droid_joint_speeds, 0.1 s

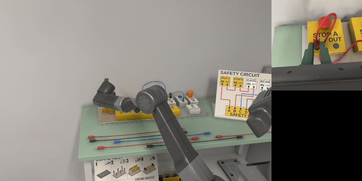R joints -37 52 49 -36 46 55, 778 353 916, 70 0 -71, 0 -100 0, 13. Torso joints 275. Base. Camera -498 411 1575, 89 -17 -41, -18 -98 2

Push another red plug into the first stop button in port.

[0.00, 0.05, 0.08, -0.08, -0.11, 0.11, 1.00, -0.001, 0.000, 0.000, 0.00]
